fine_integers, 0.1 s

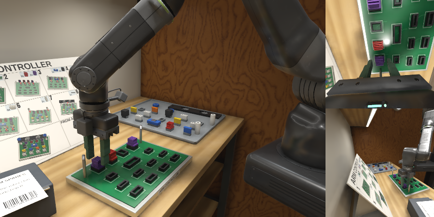R 410 421 57, 0 0 -100, -94 -33 0, 42. Base. Camera -105 638 375, 73 -61 -32, -63 -78 4
41027,42093,5731,-25617,18120,6,4190,0,0,0

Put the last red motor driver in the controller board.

41787,39674,8555,-25620,18129,7,4190,-1,9,1
